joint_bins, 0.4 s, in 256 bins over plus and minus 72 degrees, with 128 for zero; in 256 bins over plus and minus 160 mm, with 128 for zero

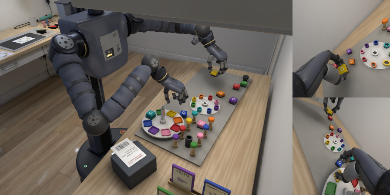R joints 52 22 -60 120 37 -91 42, 459 9 886, -1 0 -100, 84 54 -1, 37, tips 15 20 124, 24 73 125, 6 73 125, -10 40 66, -21 39 60. L joints 55 63 -49 116 55 -77 42, 539 285 924, 0 0 -100, -100 7 0, 25, tips 15 -25 124, 24 -64 126, 6 -65 125, -10 -43 56, -22 -42 51. Torso joints 630. Base. Camera 838 -717 1479, -49 66 -58, 82 57 -4

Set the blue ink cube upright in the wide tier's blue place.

129 120 127 113 115 125 141 99 128 128 128 128 128 128 128 128 128 128 128 128 128 128 128 128 128 128 128 128 128 128 26 128 128 128 128 128 128 128 128 128 128 128 128 128 128 128 128 128 128 128
